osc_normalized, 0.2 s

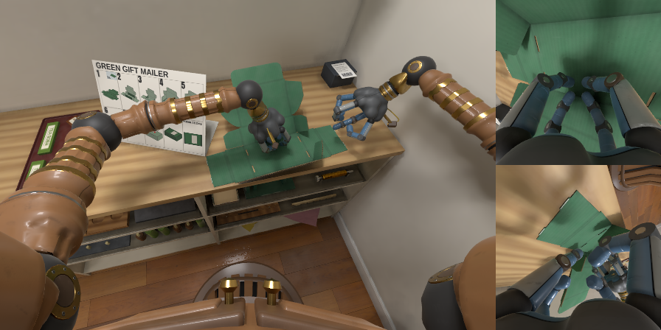R 685 -331 84, -4 59 -81, -28 77 57, 15, tips 0 0 179, 34 0 132, 0 34 132, -34 0 132. L 651 -102 27, 13 -39 -91, -87 40 -29, 27, tips 0 23 178, 24 0 179, 0 -24 179, -24 -1 179. Base. Head 1 57. Camera 103 -1 706, 54 1 -84, 2 -100 0

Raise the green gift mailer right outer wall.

[0.072, -0.246, -0.142, -0.064, 0.105, 0.062, 0.85, 0.000, 0.000, 0.000, 0.000, 0.000, 0.000, 0.000, 0.000, 0.000, 0.000, 0.000, 0.000, 0.000, 0.000, 0.000, 0.000, 0.000, 0.000, 0.57, 0.000, 0.000, 0.000, 0.000, 0.000, 0.000, 0.000, 0.000, 0.000, 0.000, 0.000, 0.000, 0.000, 0.000, 0.000, 0.000, 0.000]
